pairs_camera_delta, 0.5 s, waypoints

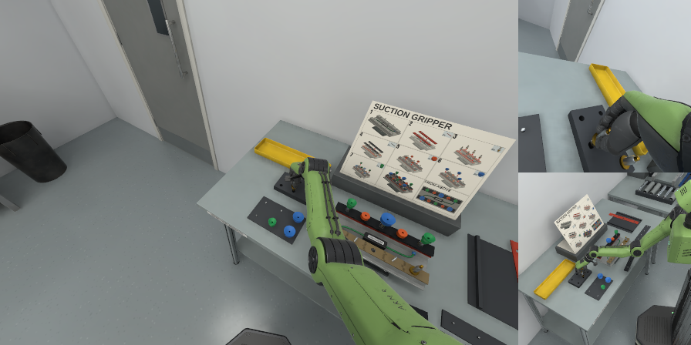R 144 44 859, 1 67 74, -11 -74 67, 6, tips 16 36 125, 24 56 126, 6 58 125, -10 42 57. Base. Camera 1597, 0 -67 -74

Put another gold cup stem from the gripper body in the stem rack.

position x=+0 y=+3 z=+3 rotation rx=+0.3 ry=+0.1 rz=-0.1 grip=-6 thumb thumb_x=+1 thumb_y=+8 thumb_z=-2 index index_x=-1 index_y=-4 index_z=-1 middle middle_x=+0 middle_y=-4 middle_z=-2 ring ring_x=+0 ring_y=-1 ring_z=+1 | base forward=+0 left=+0 turn_left=+0.0
